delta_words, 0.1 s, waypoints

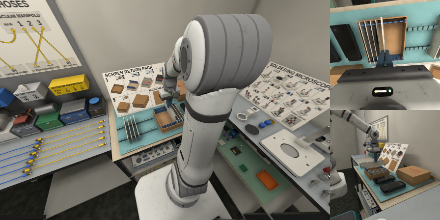R 25 471 487, 0 100 0, -92 0 -39, 2. Base. Head -23 46. Camera 612, 0 72 69, 100 0 0

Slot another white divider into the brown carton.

R right 4 down 16 away 1 tipaway 0 close 2
